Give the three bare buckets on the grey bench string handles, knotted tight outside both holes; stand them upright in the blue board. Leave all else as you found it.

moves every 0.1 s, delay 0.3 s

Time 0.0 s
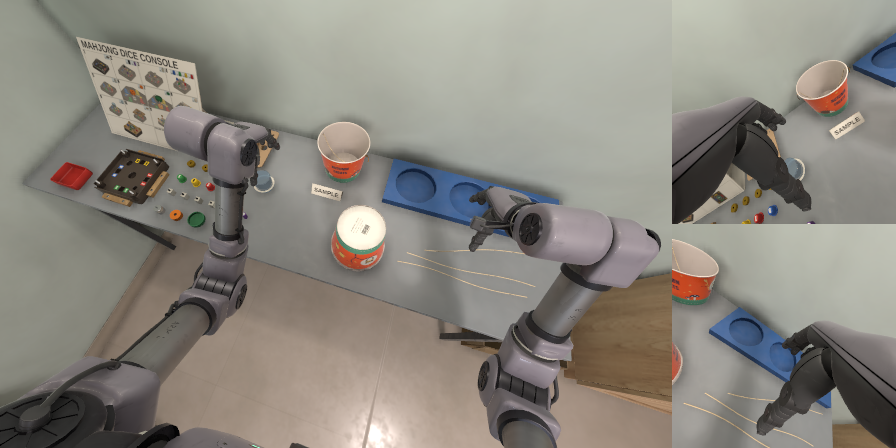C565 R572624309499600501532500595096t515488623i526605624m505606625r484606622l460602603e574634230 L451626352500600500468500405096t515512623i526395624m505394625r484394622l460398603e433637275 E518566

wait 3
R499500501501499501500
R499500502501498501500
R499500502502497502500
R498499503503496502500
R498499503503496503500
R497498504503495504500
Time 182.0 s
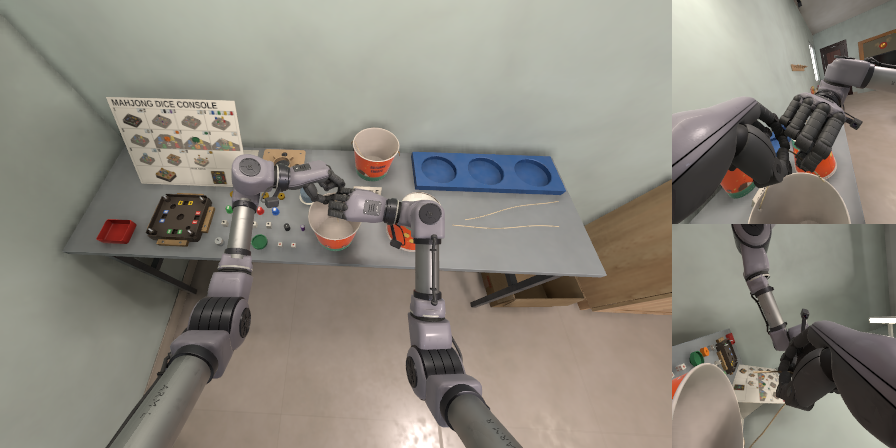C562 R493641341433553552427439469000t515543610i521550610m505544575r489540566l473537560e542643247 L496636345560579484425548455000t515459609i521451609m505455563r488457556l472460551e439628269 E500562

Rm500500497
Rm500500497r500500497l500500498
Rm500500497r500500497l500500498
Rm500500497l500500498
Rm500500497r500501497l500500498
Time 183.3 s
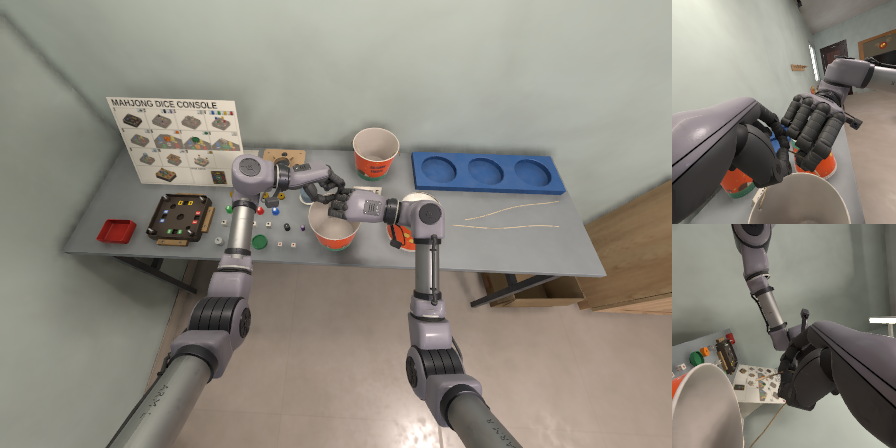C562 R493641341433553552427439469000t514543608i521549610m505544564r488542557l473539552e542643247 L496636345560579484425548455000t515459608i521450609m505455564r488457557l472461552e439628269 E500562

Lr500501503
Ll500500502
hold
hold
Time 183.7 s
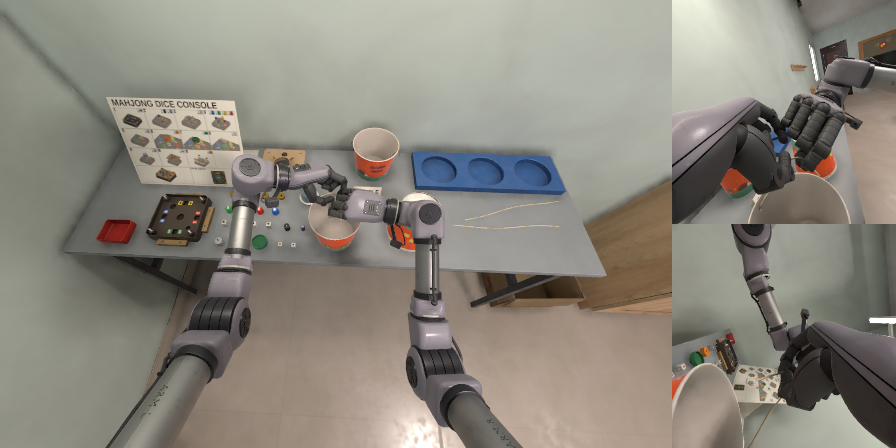C562 R493641341433553552427439469000t514543608i521549610m505545563r488543555l472540551e542643247 L496636345560579484425548455004t516467608i522440610m505457574r489459565l473462559e439628269 E500562

hold
hold
hold
R501501501 L498497500
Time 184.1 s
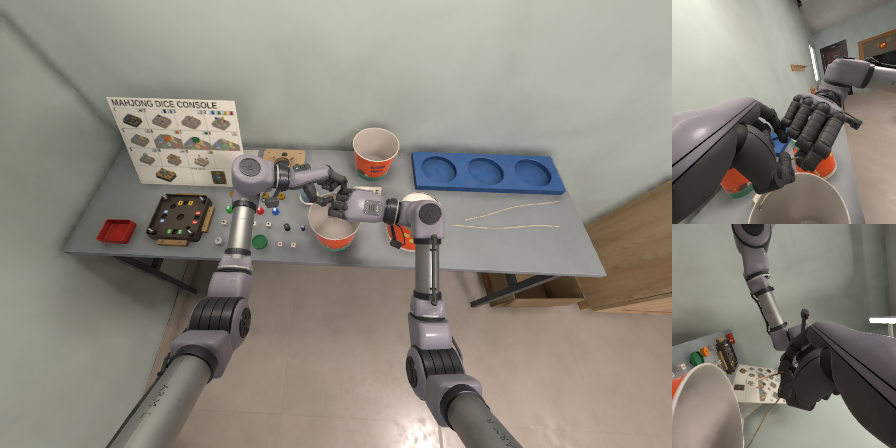C562 R493641341433553552427439469000t514543608i521549610m505545562r488543555l472540551e542643247 L496636345560579484425548455005t516468608i522440610m505456574r489460566l473462560e439628269 E500562

R503502502 L495494501501500500500
R505503503498499498500 L491492500505502501500
R506503503496499496500 L488492497511504502500
R504502503492498493500 L485496492522508505500
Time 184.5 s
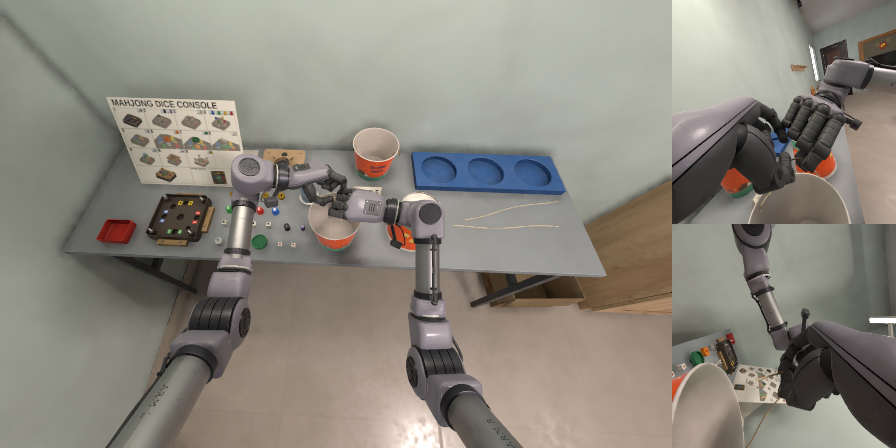C562 R494642341433553552427439469000t514543608i521549610m505545562r488543555l472540551e543643248 L495635345560579485425548455005t516468608i522440610m505456574r489460566l473462560e439628269 E500562

R502501503489498490500 L483502487531512507500
R500501504487497488500 L482506484537514508500
R499501504486497487500 L483507483538515507500
R499500503486497487500 L483509482538515508500
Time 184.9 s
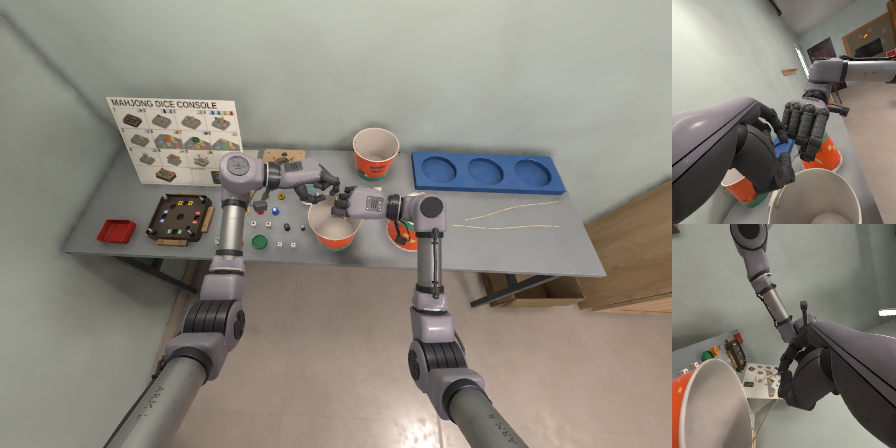C562 R496643342437564544422443473000t514543608i521549610m505545562r488543555l472540551e543640252 L488634343554584503418553479005t516468608i522440610m505456574r489460566l473462560e435631266 E500562

R499500504485497487500 L483510482539516508500
R498504504485499489500 L486512482540516508500
R497507504485502490500 L490513483540516508500
R498512503486505492500 L495515483539516508500
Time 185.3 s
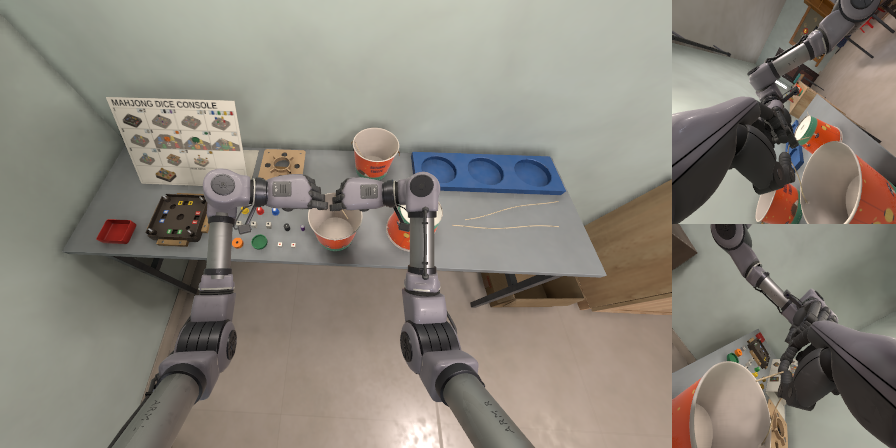C562 R496644343449582526414453480000t514543608i521549610m505545562r488543555l472540551e538634261 L481637337549578539413542526005t516468608i522440610m505456574r489460566l473462560e430638256 E500562

R497515504486506494500 L498518483539517508500
R497516505486507495500 L500518484539517508500
R497516505485508494500 L500518485540517508500
R497516505485508494500 L500518486540517508500
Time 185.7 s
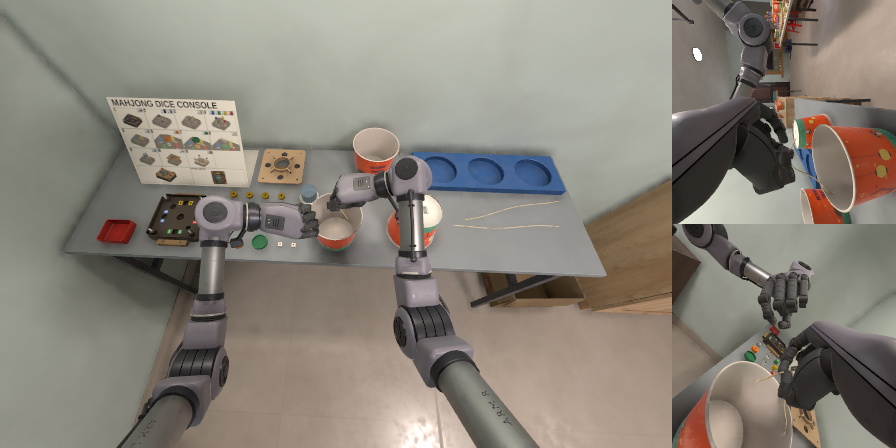C562 R495649344460591509408460494000t513543608i521549610m505545562r488543555l472540551e535629266 L478642331554552566421506561005t516468608i522440610m505456574r489460566l473462560e427645244 E500562

R497516504487507495500 L500518487538517508500
R497515504487508496500 L502519490539517508500
R498514504488509496500 L505519493540517507500
R499513503489509496500 L507519495539517507500
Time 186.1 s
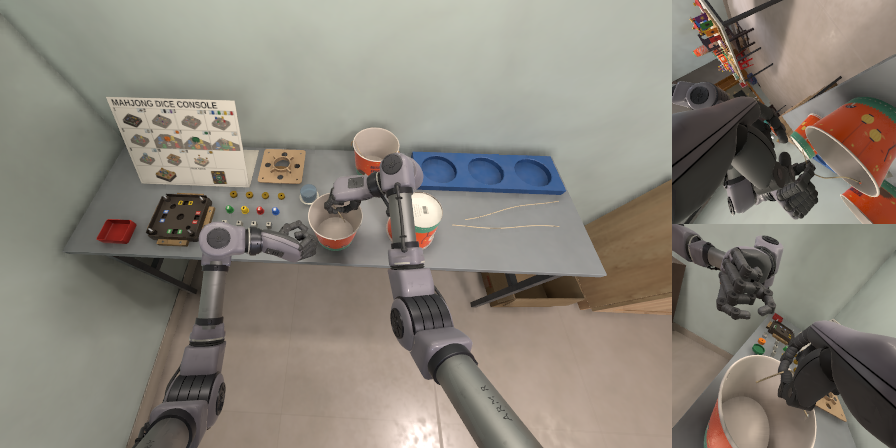C562 R494656345467594495406467510000t513543608i521549610m505545562r488543555l472540551e534625268 L479648325566522572437464569005t516468608i522440610m505456574r489460566l473462560e426648236 E500562

R499513503489509496500 L508518496539517507500
R499513503489508496500 L508518497538516507500
R500512503490508497500 L508516498535515507500
R500509502493506498500 L506511499526511505500
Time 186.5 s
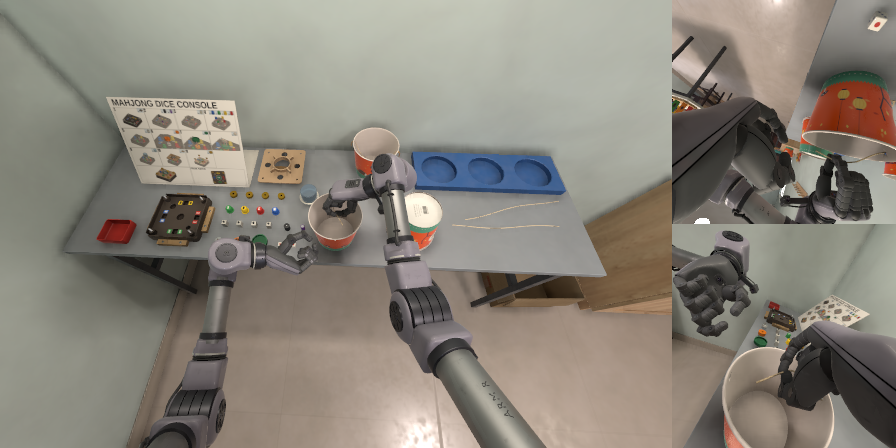C562 R493662346470594482407476528000t513543608i521549610m505545562r488543555l472540551e533622271 L481655322582491557458424549005t516468608i522440610m505456574r489460566l473462560e426650229 E500562

R500506502496504498500 L504506499516507503500
L501503499508503502500
L500501500
R500500500500500500500
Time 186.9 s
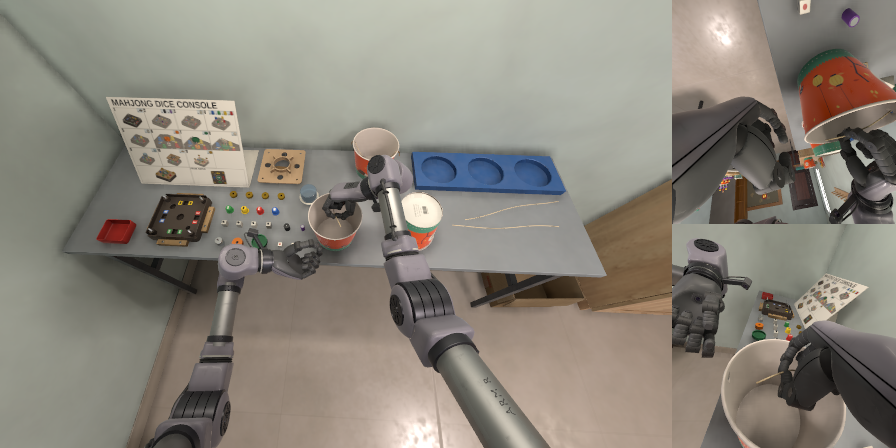C562 R493666347472592472409484539000t513543608i521549610m505545562r488543555l472540551e533619273 L485660320592477533471406517005t516468608i522440610m505456574r489460566l473462560e429651228 E500562

hold
hold
R499503498498503499500
R498506496497507498500
R496510493495511497500
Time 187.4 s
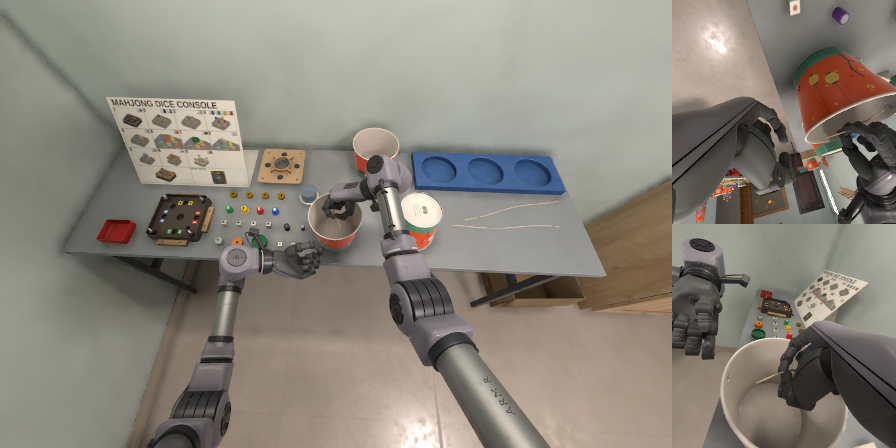C562 R493667347472592471410485540000t513543608i521549610m505545562r488543555l472540551e532618274 L485661320593477530472405513005t516468608i522440610m505456574r489460566l473462560e429651227 E500562

R495512491494513497500
R496511492494511497500
R498508495496508498500
R499504498498505499500
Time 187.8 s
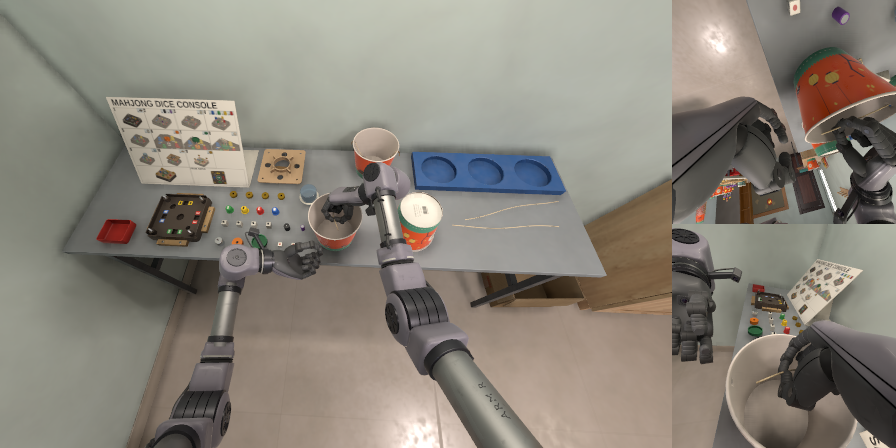C562 R492670345471591470415491552000t513543608i521549610m505545562r488543555l472540551e531622270 L485660320593477530472405513005t516468608i522440610m505456574r489460566l473462560e429651228 E500562

hold
hold
hold
hold
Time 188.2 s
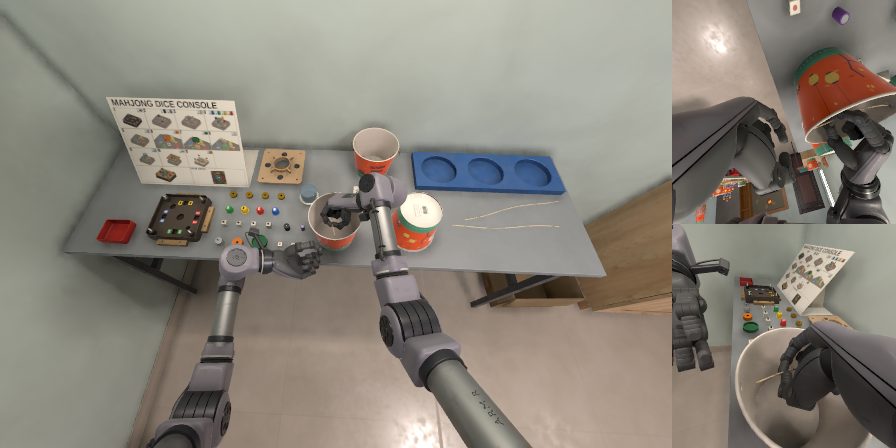C562 R491672343470590468421495561000t513543608i521549610m505545562r488543555l472540551e528627266 L485660320593477530472405513005t516468608i522440610m505456574r489460566l473462560e429651228 E500562

hold
R500501499498500499500
R501501498497501498500
R501501495497501497500
R502501493497501498500
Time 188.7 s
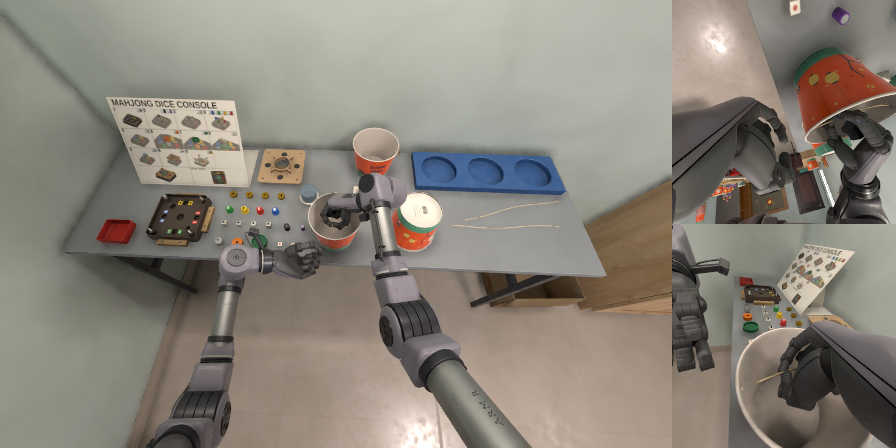C562 R491672343470590468421496561000t513543608i521549610m505545562r488543555l472540551e528626266 L485661320593477530472405513005t516468608i522440610m505456574r489460566l473462560e429651228 E500562

R501501492
R501500492
R500500492501498500500
R500500492501495501500
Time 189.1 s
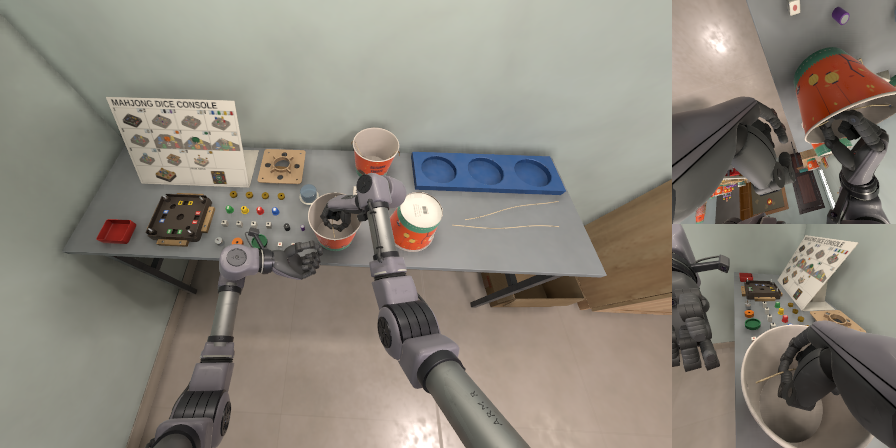C562 R492673341473589465421500562000t513543608i521549610m505545562r488543555l472540551e527627265 L485661320593477530472405513005t516468608i522440610m505456574r489460566l473462560e429651227 E500562

R498499492503488504500
R497498493506482507500
R497498492507478508500
R497497492507476509500
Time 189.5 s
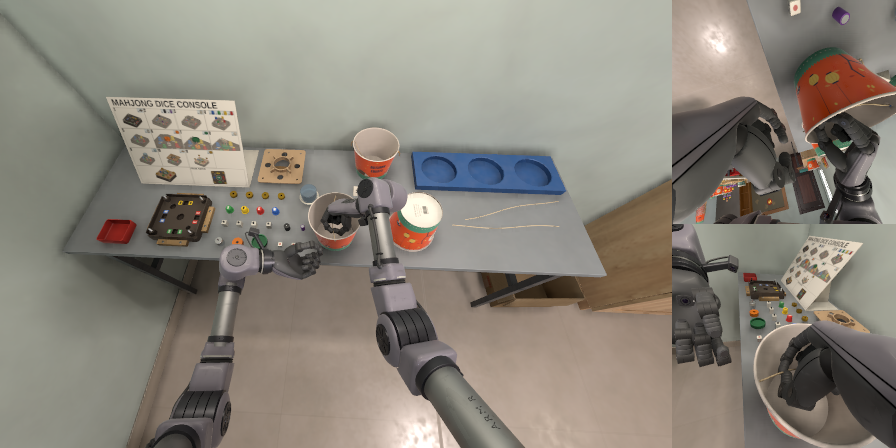C562 R492673337473589464419500559000t513543608i521549610m505545562r488543555l472540551e527629262 L485661320593477530472405513005t516468608i522440610m505456574r489460566l473462560e429651228 E500562

R497498494506480508500
R499498497504487505500
R500500498
hold
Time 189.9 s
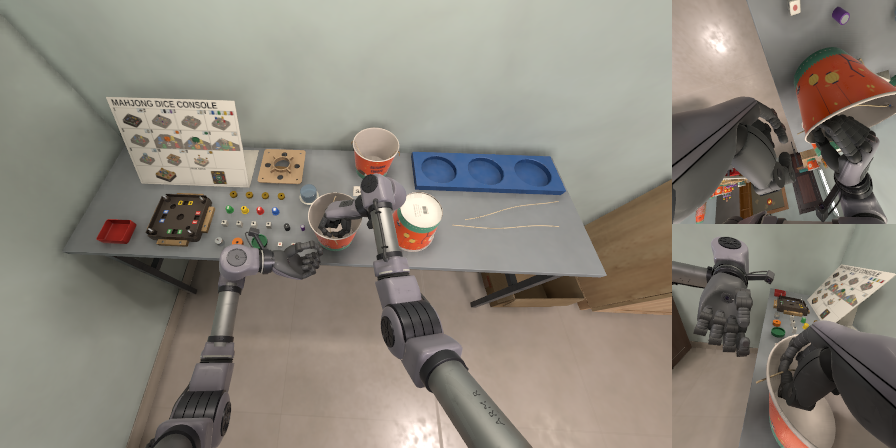C562 R490672334474590465406486532000t513543608i521549610m505545562r488543555l472540551e529626266 L485661320593477530472405513005t516468608i522440610m505456574r489460566l473462560e429651228 E500562

R500500500500500500500
hold
L501501500
L504504501500497498500
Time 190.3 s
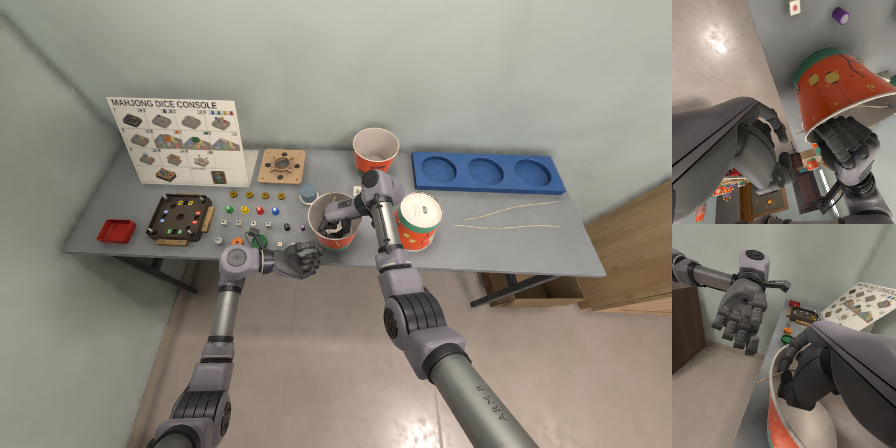C562 R490672333474590465404481520000t513543608i521549610m505545562r488543555l472540551e530624269 L485661320593477530472405513005t516468608i522440610m505456574r489460566l473462560e429651227 E500562

L508508503501494495500
L515515505502488490500
L520520506503484486500
L523520507503483486500
L521515508502486489500
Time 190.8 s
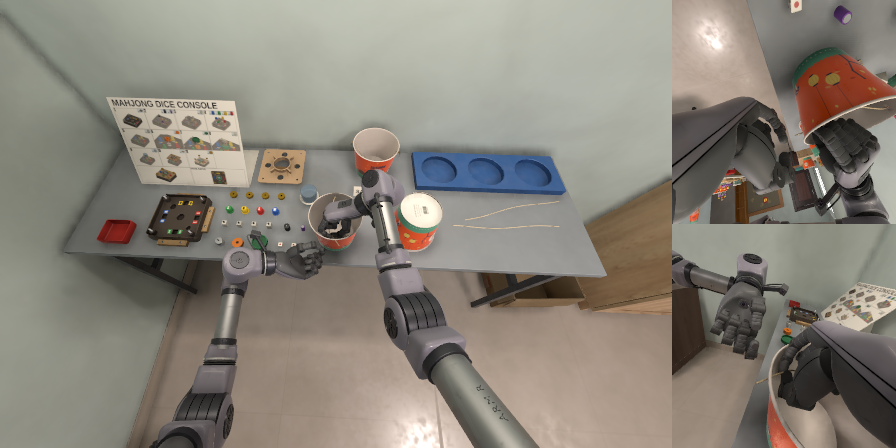C562 R490672333475590465404481520000t513543608i521549610m505545562r488543555l472540551e530624269 L487663321589472535467406510005t516468608i522440610m505456574r489460566l473462560e433652224 E500562

L517507509501491493500
L513500509
L508496506
L504497504
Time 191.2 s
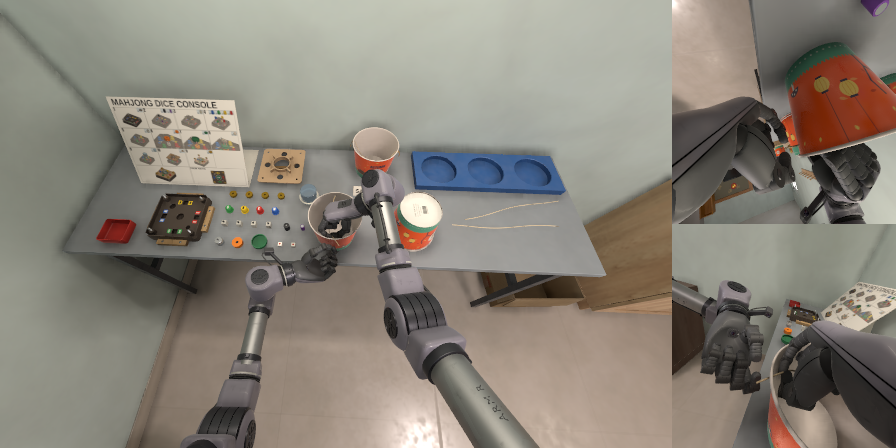C562 R490672333475590465404481520000t513543608i521549610m505545562r488543555l472540551e530624269 L495669324575457550451413499005t516468608i522440610m505456574r489460566l473462560e443653220 E500562

L502499501
hold
L500500500500499500500
hold
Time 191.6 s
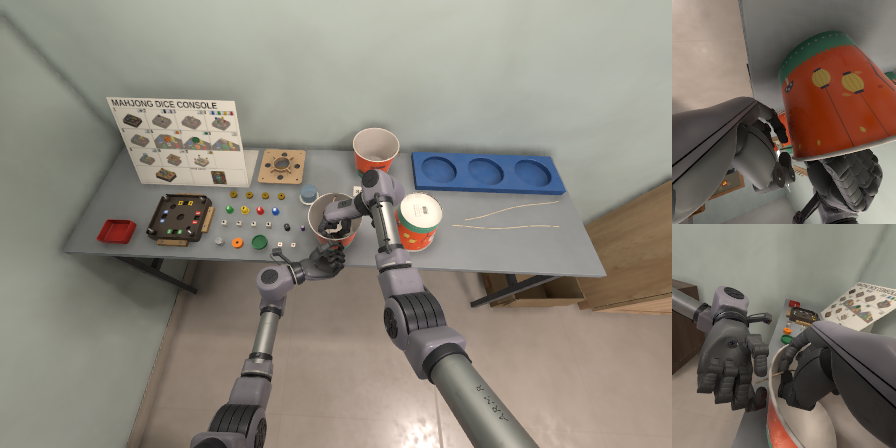C562 R490672333475590465404481520000t513543608i521549610m505545562r488543555l472540551e530624269 L499668327572455553448414497005t516468608i522440610m505456574r489460566l473462560e447652221 E500562

hold
Lt500498500i500502500
Lt500495500i500505500
hold
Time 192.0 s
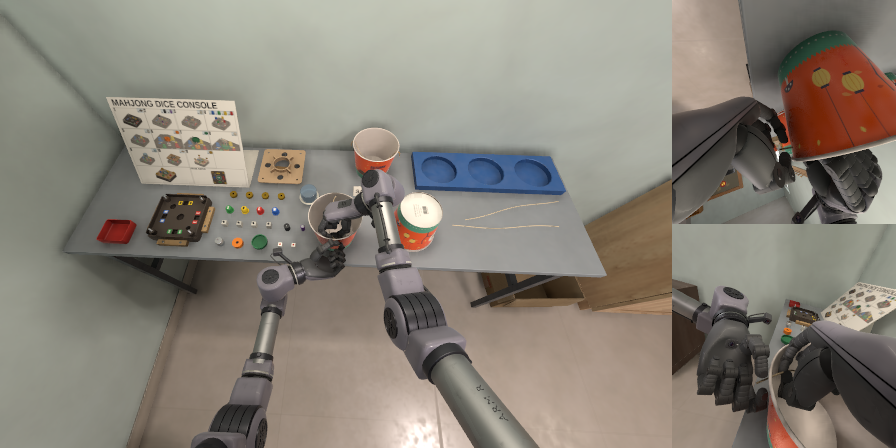C562 R490672333474590465404481520000t513543608i521549610m505545562r488543555l472540551e530624269 L499668327572455553449414497005t516468608i522440610m505456574r489460566l473462560e447652221 E500562

Lt500496500i500505500
Lt500497500i500505500
Li500505500
Lt500497500i500505499
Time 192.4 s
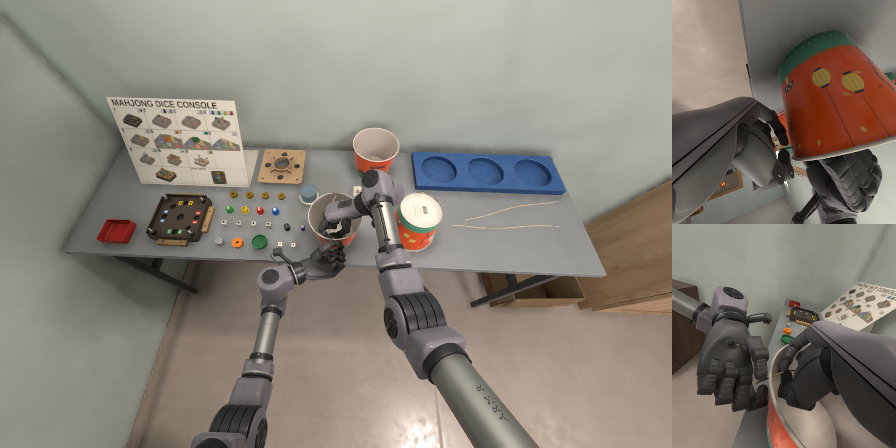C562 R490672333474590465404481520000t513543608i521549610m505545562r488543555l472540551e530624269 L499668327572455553448414497000t516463608i522444610m505456574r489460566l473462560e447652221 E500562

Lt500497500i500505499
Lt500496500i500505498
Lt500496500
Lt500495499
Lt500498499
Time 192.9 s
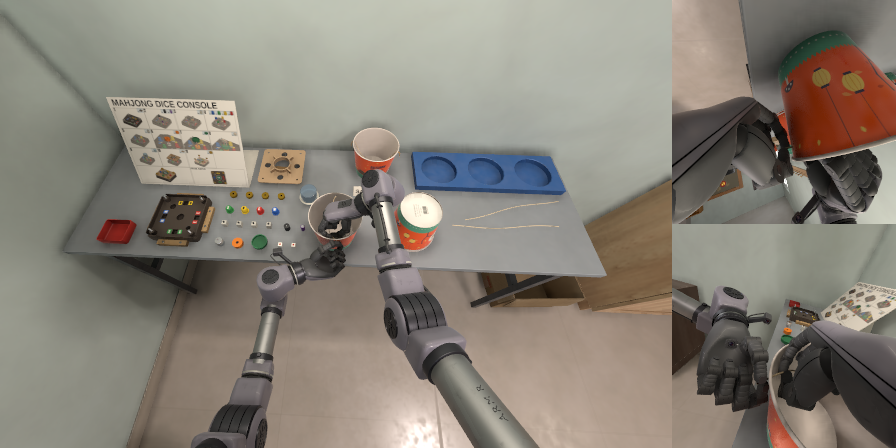C562 R490672333474590465404481520000t513543608i521549610m505545562r488543555l472540551e530624269 L499668327572455553449414497000t516461609i521450610m505456574r489460566l473462560e447652221 E500562

Lt500497498m500500499
Lt501495497i500506496m500500497r500500498l500500498
Lt501493496i499507495r500500497
Lm500500497l500500497
Lm500500497r500500497
Lm500500497r500500497l500500498
Lm500500497l500500498
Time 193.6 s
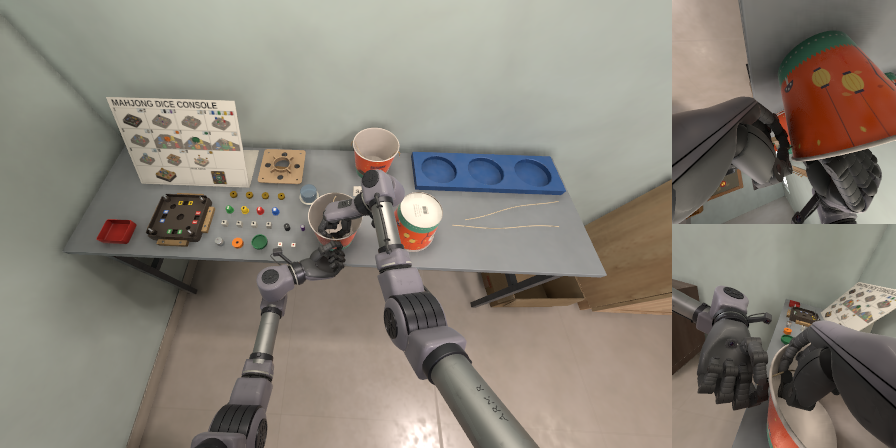C562 R490672333474590465404481520000t513543608i521549610m505545562r488543555l472540551e530624269 L499668327572455553449414497000t515459608i521451609m505456571r489460563l473462558e447652221 E500562

Lm500500497r500500497l500500498
Lm500500497l500500498
Rt503506497 Lm500500497r500499497l500499498
Rt503502498i500498497m500499503r500499503l500499502 Lm500500497l500499498
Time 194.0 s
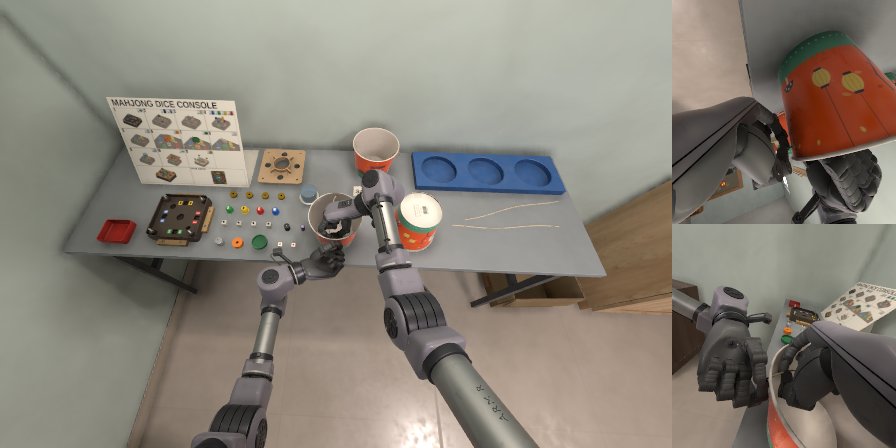C562 R490672333474590465404481520000t513543608i521549610m505545562r488543555l472540551e530624269 L499668327572455553449414497000t515459608i521451609m505456567r489460560l473462555e447652221 E500562

Rt502495499i500505499m500498507r500497506l501498505 Lr500499498l500499498
Rt502490501i501510500m500500508r500499507l500499506 Lm500499498r500499499l500499498
Rt501490501i501511501m500501507r500500507l500500506 Lr500499499
Rt500494501m500500506r500499505l500499505 Lr500499499l500499499
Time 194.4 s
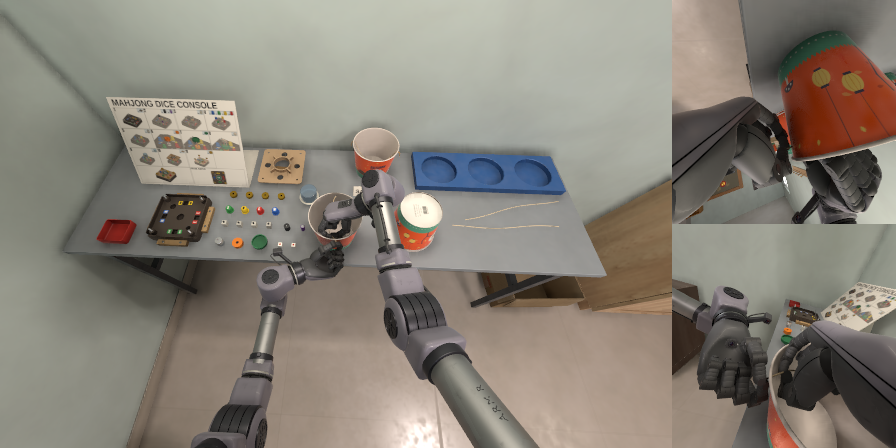C562 R490672333474590465404481520000t514542608i521549609m505544564r488542557l472539552e530624269 L499668327572455553449414497000t515459608i521451609m505456564r488459557l473461553e447652221 E500562

Ri500503501l500499503 Lr500499499
hold
Lr500499500
R499500501
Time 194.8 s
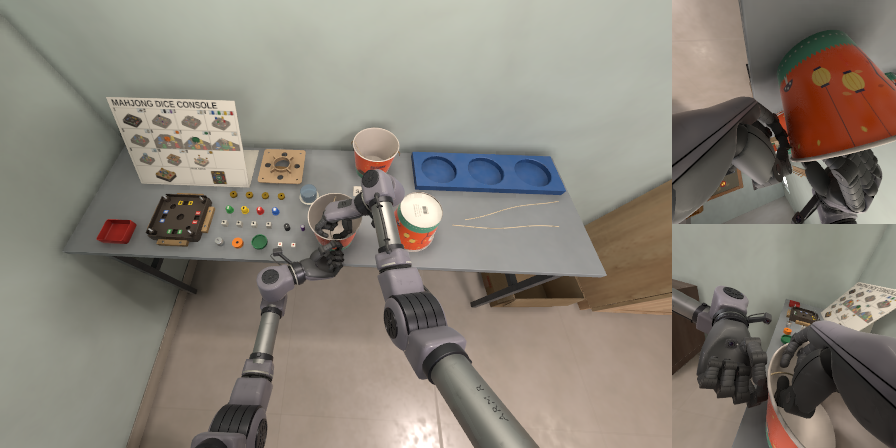C562 R490672333474590465404481520004t515533609i522561610m505544574r489540565l473538560e530624269 L499668327572455553449414497000t515459608i521451609m505455563r488458556l472460551e447652221 E500562

hold
R500500501
R500500501
hold
R500500501
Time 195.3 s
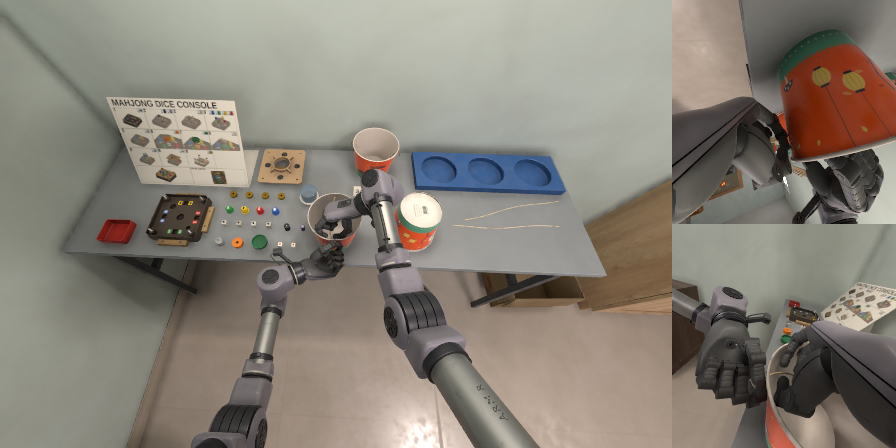C562 R490672333474590465404481520004t515533609i522560610m505543574r489540566l473538560e530624269 L499668327572455553448414497000t515459608i521451609m505455563r488457556l472460551e447652221 E500562

R500497502
R502493503 L500499499499501500500
R506487505499501500500 L499497497495503501500
R511482505498502501500 L498495493489506501500
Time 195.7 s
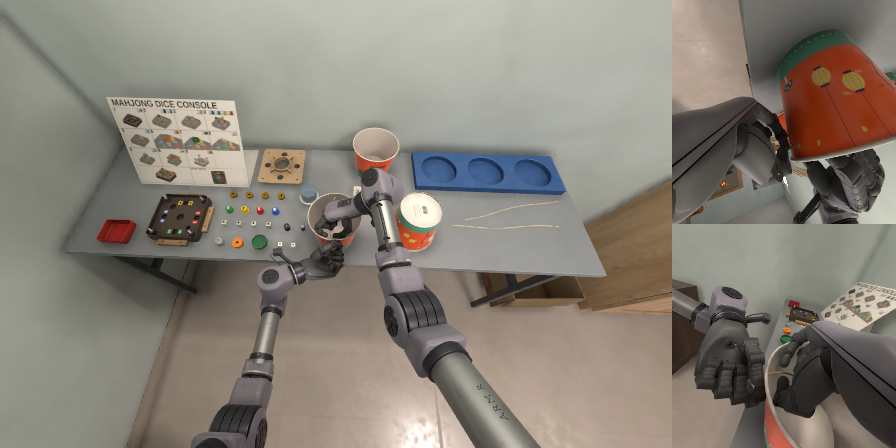C562 R490672334474590465404481520004t515533609i522560610m505543574r489540566l473538560e530623270 L499668327572455553449414497000t515459608i521451609m505455563r488457556l472460551e447652221 E500562

R516478503496504502500 L497491487480510502500
R519477500494506502500 L496488481473512503500
R522479495492509503500 L496485479470510503500
R522482490489513504500 L498481479472505500500
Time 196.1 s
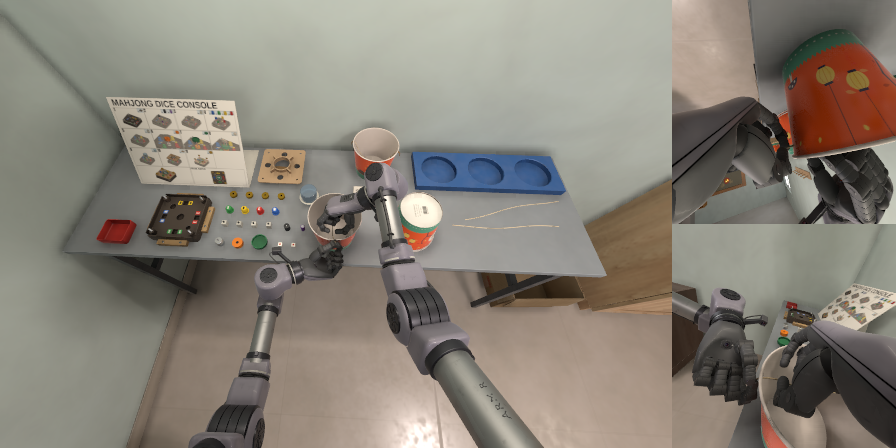C562 R492667335474590464404481522004t515533609i522560610m505543574r489540566l473538560e532622271 L498667326574460553449414506000t515459608i521451609m505455563r488457556l472460551e445652221 E500562

R523485483485517505500 L501477479475498498500
R522487478483520506500 L502475478476492496500
R517490474482522507500 L503475481479490496500
R511491471481522509500 L502475484481490496500
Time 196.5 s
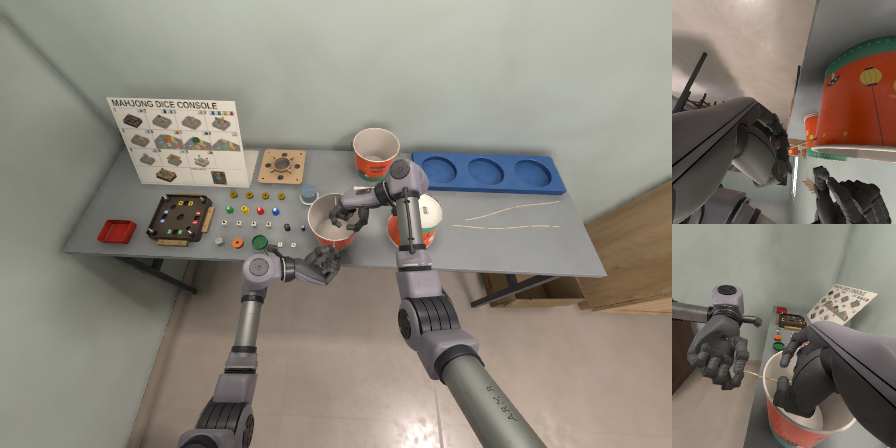C562 R501657334465584459409480537004t515533609i522560610m505543574r489540566l473538560e539628267 L497662317582484555454423545000t515459608i521451609m505455563r488457556l472460551e441652222 E500562

R503492470481521509500 L502476487484491496500
R497492470480521509500 L501476489485492496500
R494493473482519509500 L501480492487493497500
R494494479485516508500 L501483494490494497500
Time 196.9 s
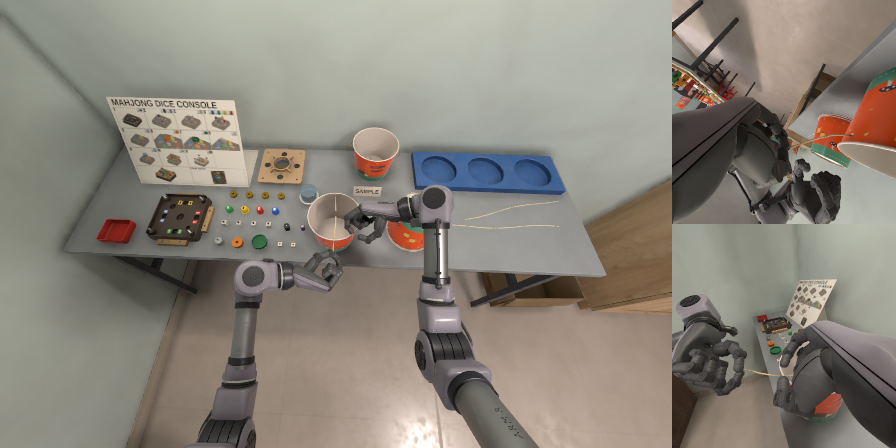C562 R507651321441566454430486570004t515533609i522560610m505543574r489540566l473538560e549644247 L498651309572502569443445561000t515459608i521451609m505455563r488457556l472460551e443653215 E500562

R495495485488512506500 L501486495492496498500
R495496489491509505500 L500489496494497498500
R496497494494506504500 L500492498496498499500
R498498496496503502500 L500495499498499499500
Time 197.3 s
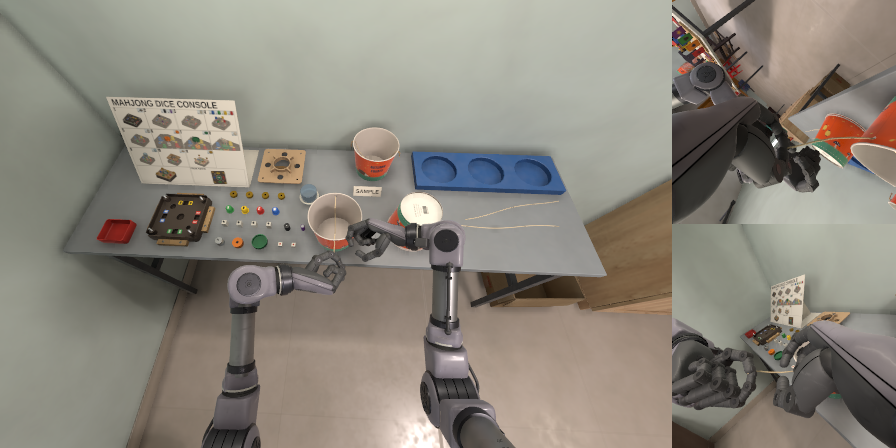C562 R505648312424549458450497586004t515533609i522560610m505543574r489540566l473538560e549649234 L498643306565511575435457563000t515459608i521451609m505455563r488457556l472460551e445653214 E500562

R499499499498501501500
hold
L500500500
hold
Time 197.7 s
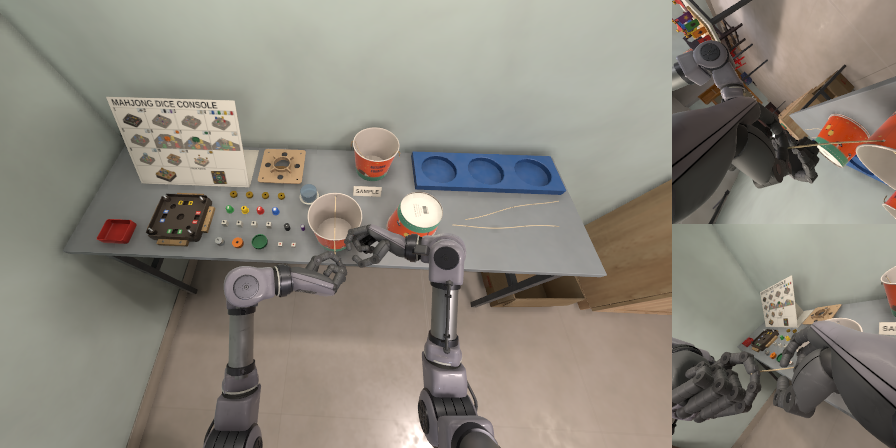C562 R503646309417540461459503591004t515533609i522560610m505543574r489540566l473538560e548651228 L498640305563515576432463563000t515459608i521451609m505455563r488457556l472460551e446653214 E500562

Rt500499500
R498500500502497501500
R496499501503493502500
R492497502506487503500
R488496503508481505500
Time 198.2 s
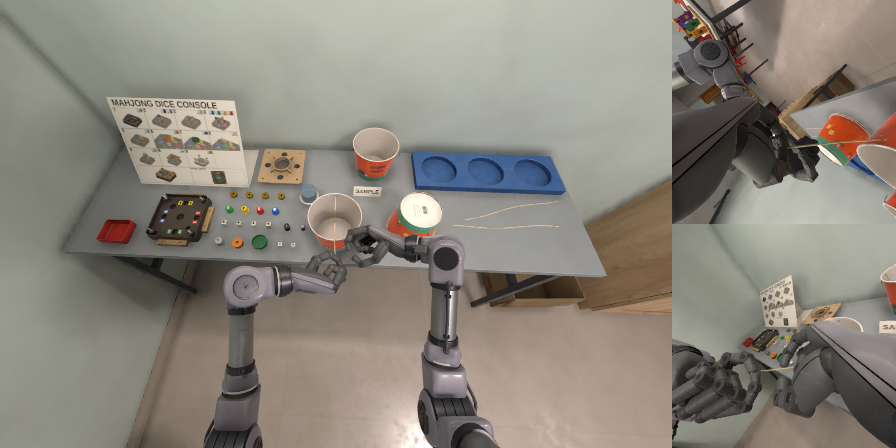C562 R503646309417540461458504591004t515532609i522560610m505543574r489540566l473538560e548651228 L498640305563515576432463563000t515459608i521451609m505455563r488457556l472460551e446653214 E500562

R486497502508481505500
R486499500507485504500 L500500500
R487502495504491502500
R490504493
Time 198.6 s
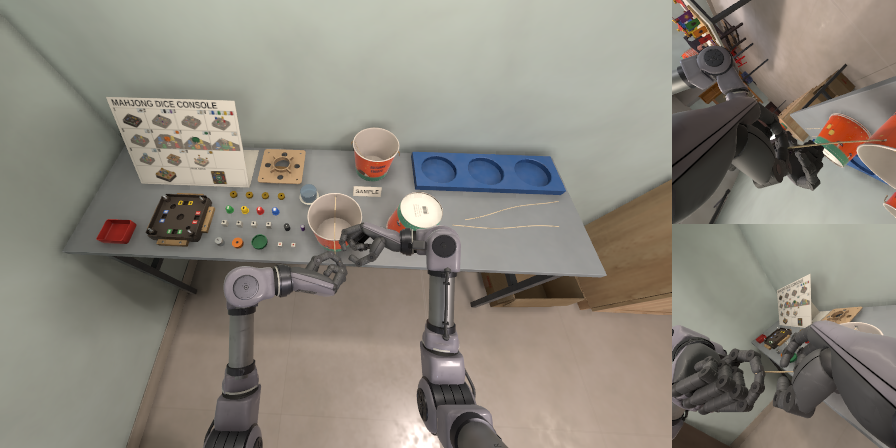C562 R499645309425539447440493580005t515532609i522560610m505543574r489540566l473538560e546648237 L498640305563514576432463563000t515459608i521451609m505455563r488457556l472460551e446653214 E500562

R493504494500499500500
R495502496
R498501499
hold
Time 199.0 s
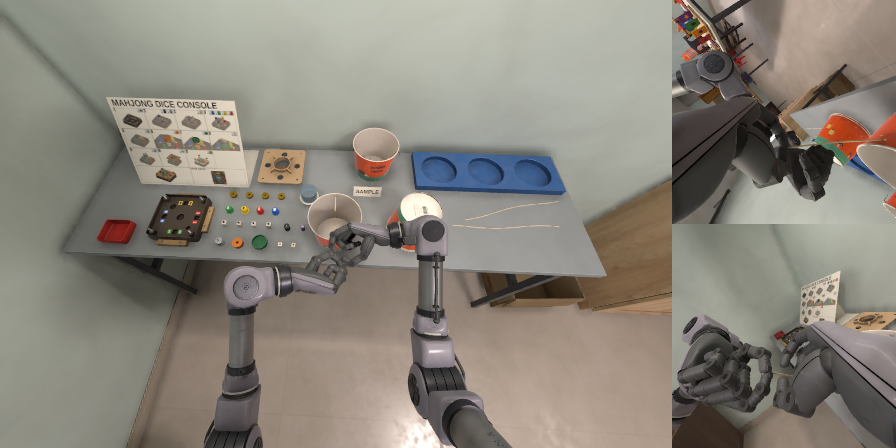C562 R494646307430540441432487572005t515532609i522560610m505543574r489540566l473538560e542647239 L498640305563514576432463563000t515459608i521451609m505455563r488457556l472460551e446653214 E500562

hold
hold
R499501499
R498501498
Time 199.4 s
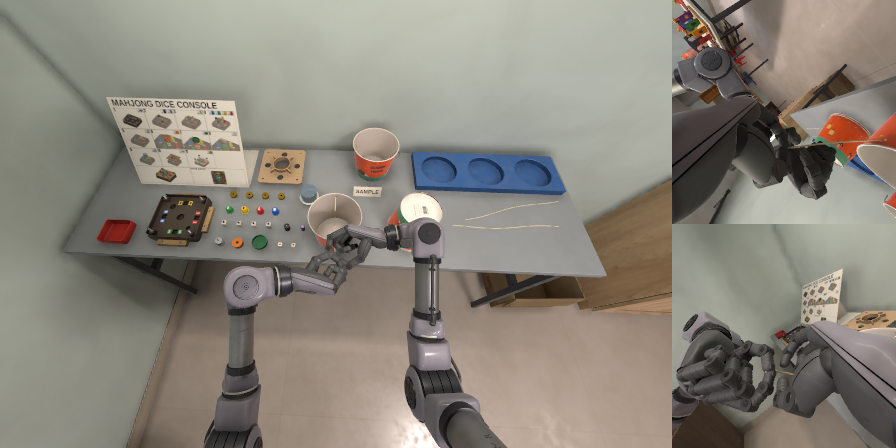C562 R493646306430540441432487572005t515532609i522560610m505543574r489540566l473538560e542647238 L498640305563514576432463563000t515459608i521451609m505455563r488457556l472460551e446653214 E500562

hold
hold
hold
Rt500504500i499496500
Rt500506500i499494500
